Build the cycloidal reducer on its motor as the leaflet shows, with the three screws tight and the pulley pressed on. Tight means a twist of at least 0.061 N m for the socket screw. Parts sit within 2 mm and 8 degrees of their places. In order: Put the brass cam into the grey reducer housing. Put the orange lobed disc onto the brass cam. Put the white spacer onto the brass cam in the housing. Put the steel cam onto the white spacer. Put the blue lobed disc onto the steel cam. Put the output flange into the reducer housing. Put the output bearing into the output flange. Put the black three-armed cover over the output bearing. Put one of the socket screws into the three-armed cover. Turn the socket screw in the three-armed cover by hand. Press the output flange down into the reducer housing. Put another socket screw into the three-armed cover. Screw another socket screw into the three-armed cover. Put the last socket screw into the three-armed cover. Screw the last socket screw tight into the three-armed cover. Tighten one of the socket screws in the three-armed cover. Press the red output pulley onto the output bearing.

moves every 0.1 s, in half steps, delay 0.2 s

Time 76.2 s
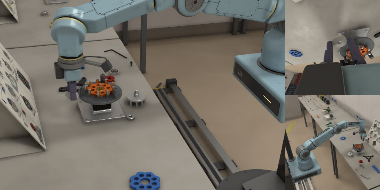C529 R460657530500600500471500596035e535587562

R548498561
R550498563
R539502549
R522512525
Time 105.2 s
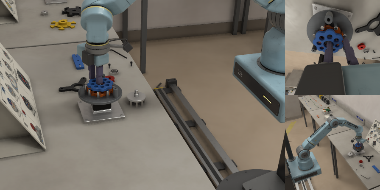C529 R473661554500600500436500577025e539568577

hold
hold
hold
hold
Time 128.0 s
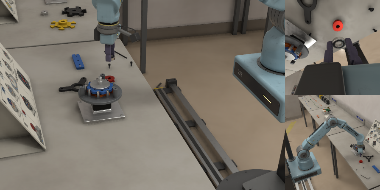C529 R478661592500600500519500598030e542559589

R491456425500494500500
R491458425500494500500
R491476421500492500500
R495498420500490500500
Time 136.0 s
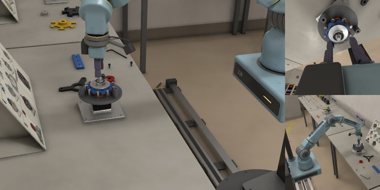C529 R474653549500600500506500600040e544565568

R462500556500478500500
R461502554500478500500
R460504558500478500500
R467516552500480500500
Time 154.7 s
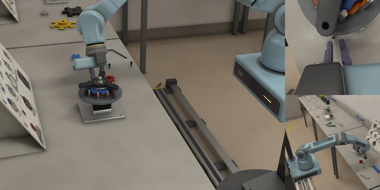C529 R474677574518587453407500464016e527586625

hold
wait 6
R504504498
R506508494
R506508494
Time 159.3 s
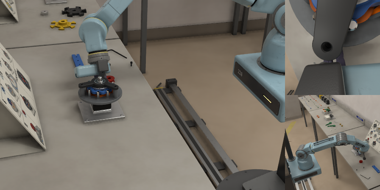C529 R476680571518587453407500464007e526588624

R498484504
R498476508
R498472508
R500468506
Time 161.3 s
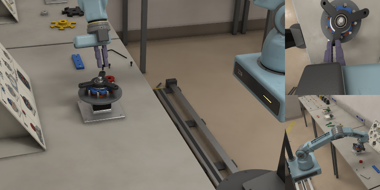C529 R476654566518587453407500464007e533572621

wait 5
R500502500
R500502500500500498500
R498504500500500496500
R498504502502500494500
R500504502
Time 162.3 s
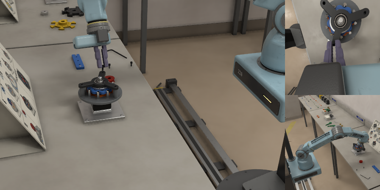C529 R476655566519587453407501464007e533573620

R500502500
hold
hold
hold
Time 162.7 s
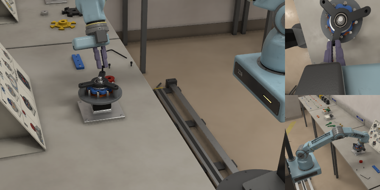C529 R476655567520587454407503464007e532574620

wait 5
R500502500
hold
R500502500
R498504500
hold
R500504500
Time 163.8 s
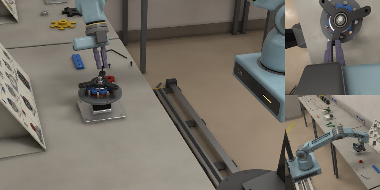C529 R476656567520587454407503464007e532574620

R502504500
R502506500
hold
hold
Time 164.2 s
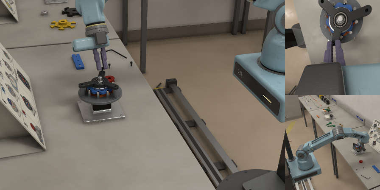C529 R476657567520587454407503464007e532575620

R500500500
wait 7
R500500500500500500508
hold
hold
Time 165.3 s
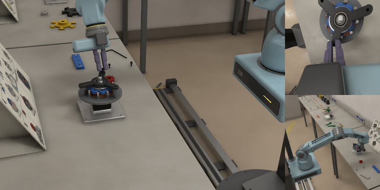C529 R476657566521587454407503464015e532575620

hold
hold
hold
R502498502
R502500502
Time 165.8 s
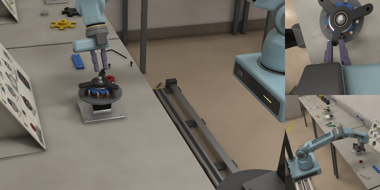C529 R476657567521587454407503464015e532575620

R502502502504500500500
R502502500516500507500
R502500498527500512500
R502500500531500514500
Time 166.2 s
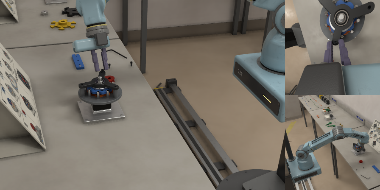C529 R476657567519589459407503465015e532573618

R498502502531498514500
R500500502531498516500
R500500500531500516500
R500502500533500514500
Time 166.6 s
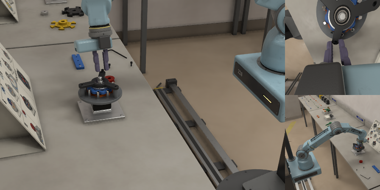C529 R476658567510597478407502464015e535567610

R498502500529500512500
R500502498516500507500
hold
R500500502
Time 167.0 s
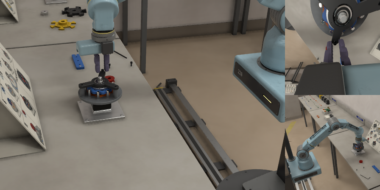C529 R476658567501600499406501465015e538563598

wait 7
R500500500500500500496
R498498500
hold
R498498500
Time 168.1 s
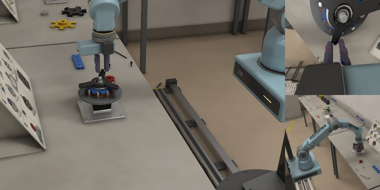C529 R476658567500600500406500465015e539562597

R498496500
hold
hold
hold
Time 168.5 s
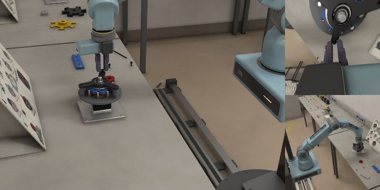C529 R476657567500600500406500465011e538562596

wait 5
R500500500500500500489
hold
hold
hold
hold
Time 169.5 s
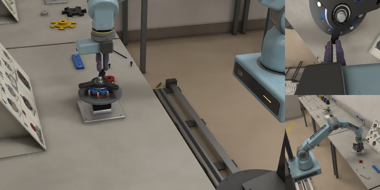C529 R476657567500600500406500465008e539562596

hold
R500500500
hold
hold
hold
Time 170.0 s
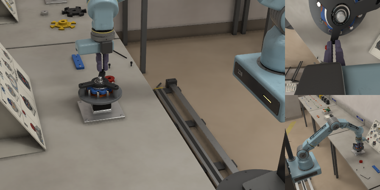C529 R476657567500600500406500465007e538562596

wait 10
R500500500500504500500
R500500500500518500500
R500500500500528500500
R500500500500530500500
R500500500500530500500
R500500500502530500500
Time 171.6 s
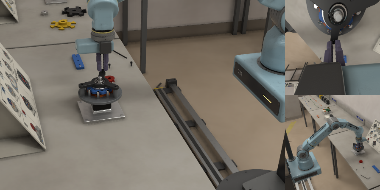C529 R476657567500600500402500479007e539562595

R500500502502530500500
R500500502500530500500
R500500500500530500500
R500500500500530500500
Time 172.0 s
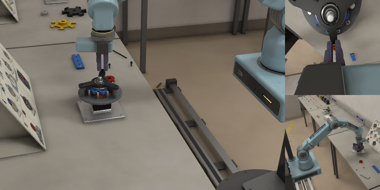C529 R476657567500600500400500499007e539562593

R500500500500530500500
R500500502500530500500
R500500500502530500500
R500500500502530500500
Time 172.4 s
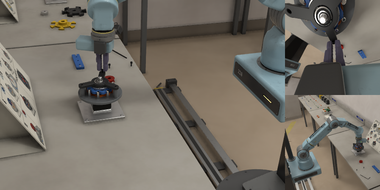C529 R476657567500600500402500522007e540561591

R500500500500530500500
R500500500500530500500
R500500500500530500500
R500500500500530500500
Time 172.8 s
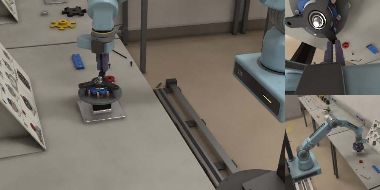C529 R476657567500600500410500544007e540561589

R500500500500524500500
R500500500500512500500
hold
hold
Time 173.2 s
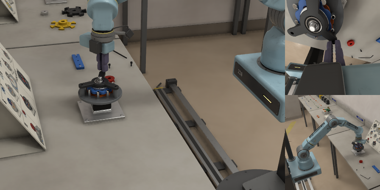C529 R476657566500600500422500562007e541561587

R500500500500514500500
R498500500500544500500
R498500500500566500500
R498500498500574500500
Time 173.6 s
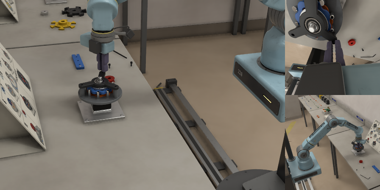C529 R476657566500600500426500567007e541561586

R498500498500576498500
R498500500500576498500
R498500500500576500500
R498500500500576500500
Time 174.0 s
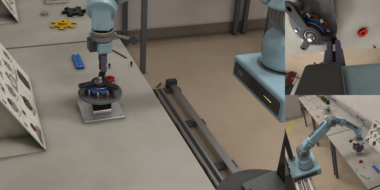C529 R476657566500600500471500596007e542561581

R498500500500576500500
R498500500500576500500
R498500500500574500500
R498500500500574500500
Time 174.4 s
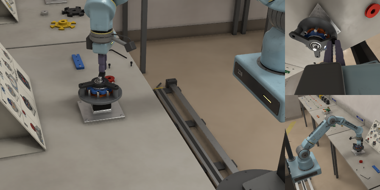C529 R475657566500600500535501594007e544563574

R498500502500574498500
R498500502500576498500
R498500502500576500500
R498500502500576500500
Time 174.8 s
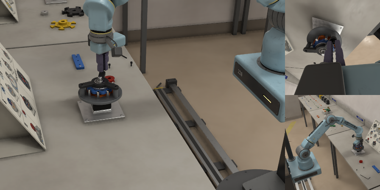C529 R475657566500600500581500559007e545565568

R500500502500576500500
R500500502500574500500
R500500502500576500500
R500500502500576500500
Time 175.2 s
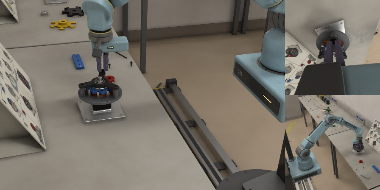C529 R474657566500600500599500512007e545566564

R500500502500576500500
R502500502500576500500
R502500502500576500500
R502500502500576500500
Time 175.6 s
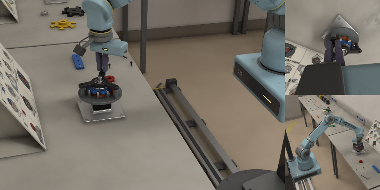C529 R474657567500600500590500456007e547569558

R502500502500574500500
R502500502500574500500
R502500502500576500500
R502500502500576500500
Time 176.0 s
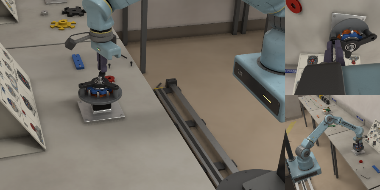C529 R474657567500600500551500414007e548573552

R502500500500576500500
R504500500500574500500
R502500500500560500500
R502500500500532500500
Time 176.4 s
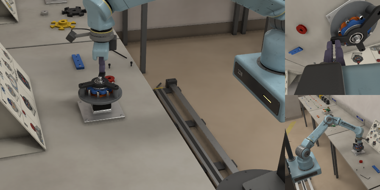C529 R475657567500600500487500401007e549579545

hold
hold
R500500500500500500515
R500500500500500500507
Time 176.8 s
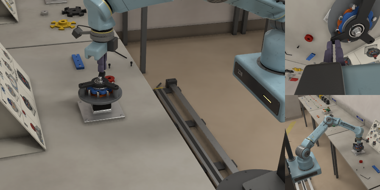C529 R475657568500600500467500406007e549581544

hold
hold
hold
hold
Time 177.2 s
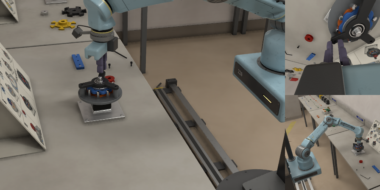C529 R475657568500600500467500406015e549581544

hold
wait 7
R500500498500488500500
R500500498500464500500
R500500496500446500500
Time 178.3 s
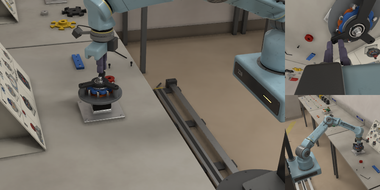C529 R475657568500600500470500405014e549580544

R500500496498440500500
R500500494498438500500
R500500494500438500500
R501500492500438500500
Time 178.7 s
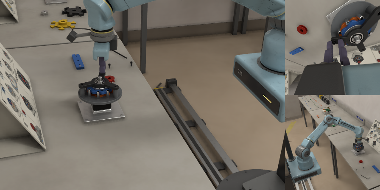C529 R475657568500600500506500400014e549577547

R501500492498438498500
R501500492498438498500
R500500500500522502500
hold
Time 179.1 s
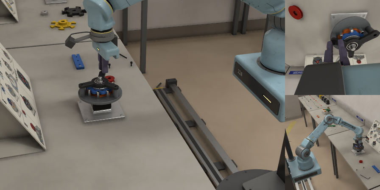C529 R475657567500600501551500414014e548573552

hold
hold
hold
R502500498500516498500
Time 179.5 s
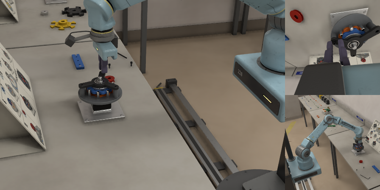C529 R475657568499600501537501407014e549574551

R502500498500532498500
R500500498500538500500
R500500498500536500500
R500500498500538500500
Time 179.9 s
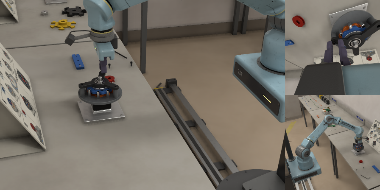C529 R475657568500600501519501402014e549576549

R500500498500536500500
R500500498500522500500
hold
hold
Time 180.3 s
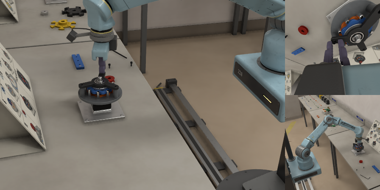C529 R475657568500600502495502400014e549578547

R500500498500500502486
hold
hold
hold
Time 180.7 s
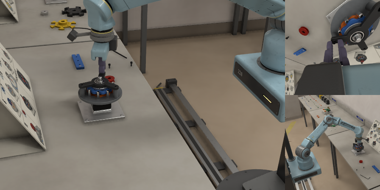C529 R475657568499600502494502400008e549578546

R500500500
hold
hold
hold
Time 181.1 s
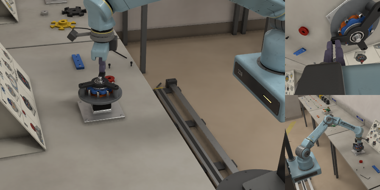C529 R475657568499600502494502400007e549578546

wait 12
R500500500500510498500
R500500500500530498500
R502500500500544500500
R500500500500538502500
